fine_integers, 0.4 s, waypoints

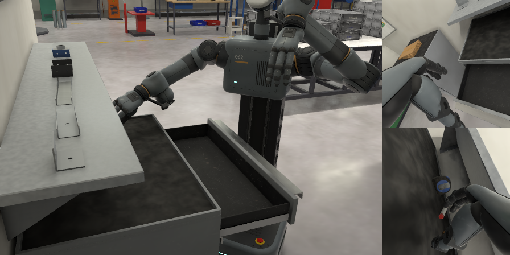R 661 -347 1009, 34 -55 -77, 94 12 32, 66, tips 17 6 124, 27 88 125, 6 89 125, -16 88 121. L 570 185 1235, 0 0 -100, -100 0 0, 96, tips 17 13 122, 29 -106 123, 6 -107 125, -18 -107 121. Camera 1558 365 1489, -83 -38 -40, -42 91 2
66092,-34720,100933,17157,17578,-2147,6601,1697,576,12403,2731,8791,12487,560,8864,12459,-1630,8838,12114,57018,18524,123515,-22217,22190,16,9600,1685,1262,12196,2906,-10597,12349,560,-10689,12459,-1799,-10703,12099

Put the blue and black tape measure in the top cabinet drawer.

77876,-28184,100845,17101,15603,-4813,6594,1702,543,12402,2723,8812,12486,560,8859,12464,-1676,8844,12116,57026,18582,123495,-22225,22206,3,9600,1685,1262,12196,2906,-10597,12349,560,-10689,12459,-1799,-10703,12099
